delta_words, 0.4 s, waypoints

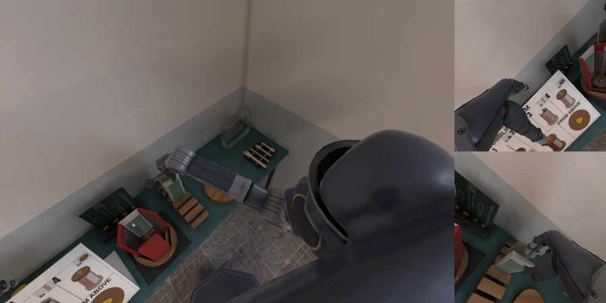R -221 652 380, 0 100 0, -72 0 69, 23, tips 15 28 125, 24 66 126, 6 66 125, -10 41 66, -21 39 59. L -470 541 -22, 0 100 0, 57 0 -82, 96, tips 15 12 123, 21 -106 124, 4 -106 125, -13 -107 122, -28 -104 102. Base. Camera 886, 0 79 61, 100 0 0

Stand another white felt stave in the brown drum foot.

R left 3 down 29 away 1 open 1t500500500i500500500m500500500r500500500l500500500 L right 0 B500500500
